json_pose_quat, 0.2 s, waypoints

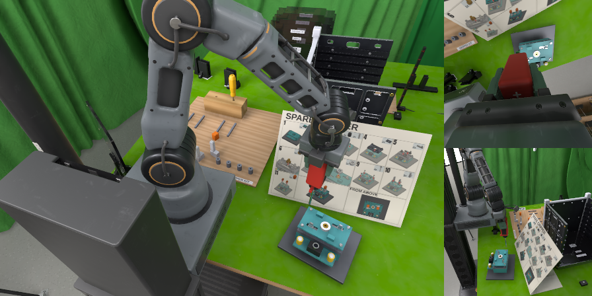R 223 -316 299, 17 -4 -98, -23 -97 0, 42. Base. Camera -291 -300 851, 63 31 -71, 37 -93 -7
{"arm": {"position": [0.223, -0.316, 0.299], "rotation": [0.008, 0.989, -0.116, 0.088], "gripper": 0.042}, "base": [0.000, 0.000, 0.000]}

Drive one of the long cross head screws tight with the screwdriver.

{"arm": {"position": [0.221, -0.324, 0.293], "rotation": [0.011, 0.989, -0.116, 0.087], "gripper": 0.032}}
